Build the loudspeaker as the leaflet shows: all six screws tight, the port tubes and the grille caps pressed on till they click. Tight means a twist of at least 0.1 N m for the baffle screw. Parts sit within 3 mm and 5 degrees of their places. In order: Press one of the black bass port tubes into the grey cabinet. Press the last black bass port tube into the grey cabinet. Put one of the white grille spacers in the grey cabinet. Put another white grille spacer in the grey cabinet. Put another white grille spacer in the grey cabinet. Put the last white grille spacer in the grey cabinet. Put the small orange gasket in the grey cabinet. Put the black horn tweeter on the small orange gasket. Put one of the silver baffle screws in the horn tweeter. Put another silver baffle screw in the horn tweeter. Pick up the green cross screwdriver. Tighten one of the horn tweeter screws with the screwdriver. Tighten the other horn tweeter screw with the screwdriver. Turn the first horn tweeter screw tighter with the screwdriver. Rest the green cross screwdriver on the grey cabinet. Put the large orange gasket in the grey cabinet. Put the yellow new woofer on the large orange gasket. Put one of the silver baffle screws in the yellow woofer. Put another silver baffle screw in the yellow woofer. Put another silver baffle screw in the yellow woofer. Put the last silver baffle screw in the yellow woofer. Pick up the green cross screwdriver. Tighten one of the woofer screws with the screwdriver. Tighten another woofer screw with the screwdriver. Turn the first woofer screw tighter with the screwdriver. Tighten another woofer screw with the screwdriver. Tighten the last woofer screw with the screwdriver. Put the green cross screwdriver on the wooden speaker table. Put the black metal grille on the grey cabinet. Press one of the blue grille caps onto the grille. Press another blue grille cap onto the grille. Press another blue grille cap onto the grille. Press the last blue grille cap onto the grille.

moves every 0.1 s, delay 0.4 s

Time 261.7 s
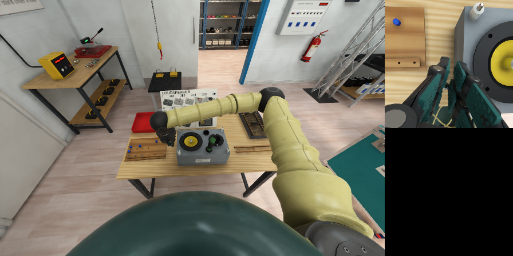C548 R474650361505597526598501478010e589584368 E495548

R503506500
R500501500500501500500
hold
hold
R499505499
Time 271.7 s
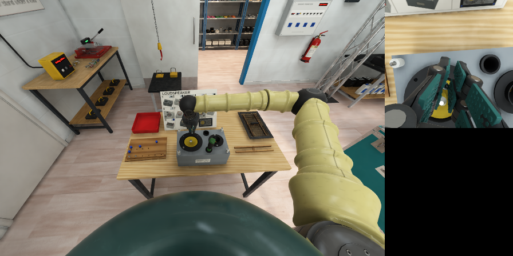C548 R504646383507597525596500471010e619580357 E495548

hold
hold
hold
hold
R498499499
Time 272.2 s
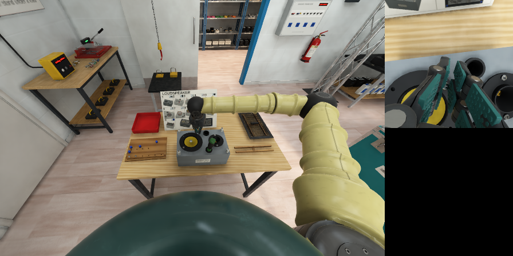C548 R511649384508597524594500467010e625581353 E495548

hold
hold
hold
R500505499
R500510498
R500509499
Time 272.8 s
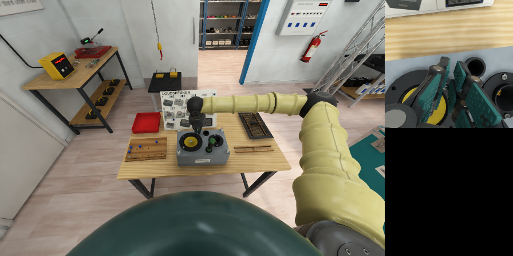C548 R511649384508597524594500467010e625581353 E495548

R499506500
R499504500
R500503499
hold
hold
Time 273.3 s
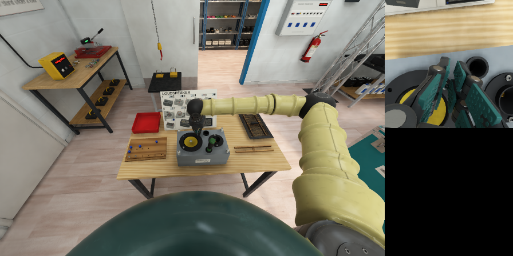C548 R511652383508597524594500467010e625582353 E495548

R500500500
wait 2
R499501500
R499502500
R499502500
R500502500e501505499
R500502499
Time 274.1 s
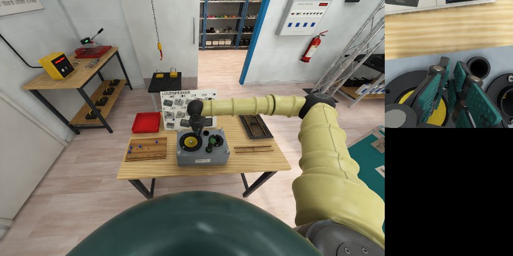C548 R511653383508597524594500467010e625582353 E495548

hold
R499501500
hold
hold
hold
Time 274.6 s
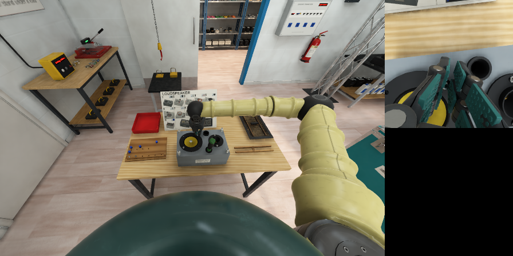C548 R511655383508597524594500467010e625584353 E495548

R499500500
R499499500
R499498500
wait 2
R499499500500500500514
R499500500500500500508
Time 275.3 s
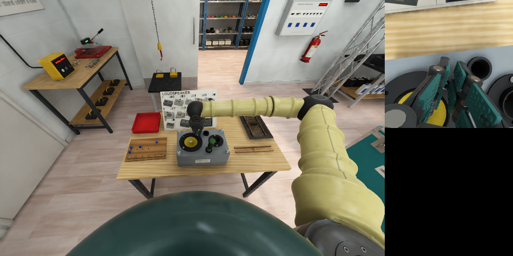C548 R511655383508597524594500467010e624584353 E495548

hold
hold
R499499500
R499497500
R500490500
R499483499500498500500
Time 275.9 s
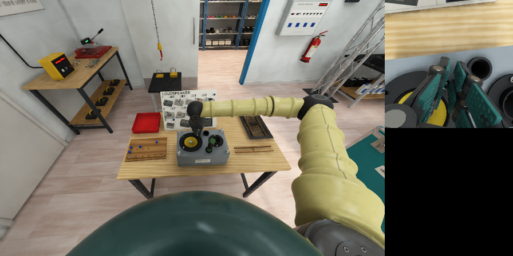C548 R511655384508597524595500467010e624584354 E495548

R490482497500490500500e498493502
R479486494500480500500e492496505
R469492493500472500500e487496508
R465496492500467500500e485493509
R463498490500465500500e484497509
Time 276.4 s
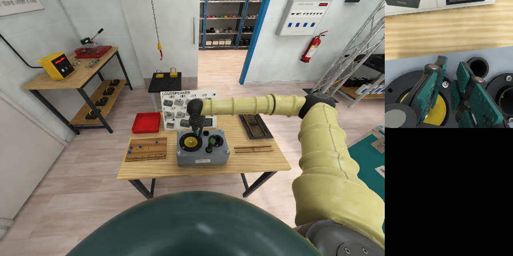C548 R511651383508597524595500468018e625582353 E495548

R463497490500464500500e484497509
R463498490500464500500e484498509
R463499490499465501500e481498509
R463502491499465501500e480500509
R463507490500465501500e479505509
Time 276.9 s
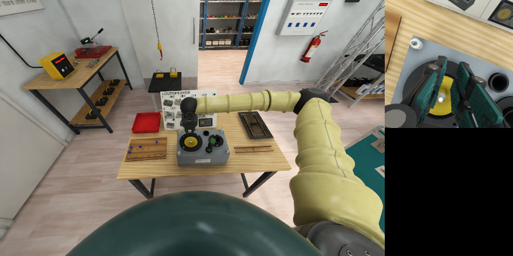C548 R495647379495597525598500519018e618579358 E495548

R464511490500465501500e476508509
R465514490500465500500e476510509
R465516490500466500500e474511509
R465516490500466500500e472510509
R466516490499466501500e471510508
